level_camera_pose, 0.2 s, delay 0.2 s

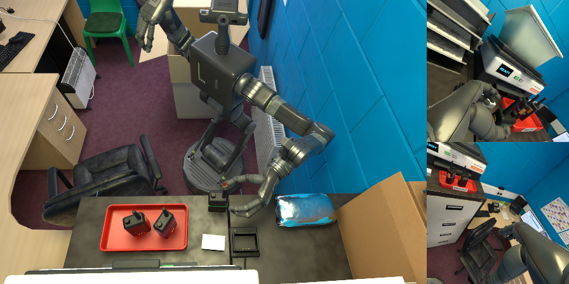R -156 535 709, 0 100 0, -69 0 -72, 96, tips 15 -12 123, 21 106 124, 4 106 125, -13 107 122, -28 104 102. L 68 684 241, -96 26 -7, -8 0 100, 58, tips 15 -10 124, 21 -83 126, 4 -83 125, -13 -84 122, -27 -86 109. Camera 796, 2 85 52, 100 -2 0
R461634427500600500431500428096t500500500i500500500m500500500r500500500l500500500 L517671310404526493492500600058t500500500i500500500m500500500r500500500l500500500

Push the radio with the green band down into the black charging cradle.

L508677309404526493492500600040t500489500i500510500m500510500r500510500l500511500
